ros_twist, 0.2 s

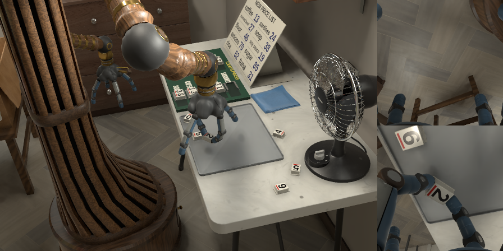R 313 -425 807, 0 0 -100, 26 -96 0, 31, tips 0 -25 178, 127 0 172, 0 25 178, -127 0 172. L 198 419 568, 0 0 -100, 0 -100 0, 195, tips 0 110 179, 110 0 179, 0 -110 179, -110 0 179. Base. Camera -242 -1572 1774, 31 75 -58, 90 -44 -8

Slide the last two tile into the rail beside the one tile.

right_twist: {linear: {x: 0.159, y: 0.158, z: 0.024}, angular: {x: 0.00, y: 0.00, z: 0.54}}
right_gripper: {position: 0.016}
right_thumb: {thumb_x: 0.000, thumb_y: 0.000, thumb_z: 0.000}
right_index: {index_x: -0.015, index_y: 0.000, index_z: 0.008}
right_middle: {middle_x: -0.004, middle_y: 0.005, middle_z: 0.000}
right_ring: {ring_x: 0.024, ring_y: 0.000, ring_z: 0.009}
left_twist: {linear: {x: 0.002, y: 0.000, z: -0.001}, angular: {x: 0.00, y: 0.00, z: 0.00}}
left_gripper: {position: 0.195}
left_thumb: {thumb_x: 0.000, thumb_y: 0.000, thumb_z: 0.000}
left_index: {index_x: 0.000, index_y: 0.000, index_z: 0.000}
left_middle: {middle_x: 0.000, middle_y: 0.000, middle_z: 0.000}
left_ring: {ring_x: 0.000, ring_y: 0.000, ring_z: 0.000}
cmd_vel: {linear: {x: 0.000, y: 0.000}, angular: {z: 0.00}}
